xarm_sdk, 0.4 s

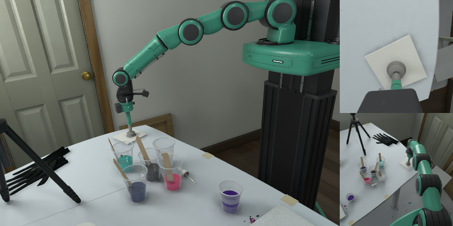R 587 -261 -1, 0 0 -100, 0 -100 0, 0. Camera 816 713 513, -37 -84 -39, -90 43 -8
arm.set_servo_cartesian([586.5, -260.7, -0.8, 179.9, 0.0, 0.0])
arm.set_gripper_position(0)

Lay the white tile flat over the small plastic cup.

arm.set_servo_cartesian([588.9, -261.7, -1.0, 179.8, 0.0, 0.0])
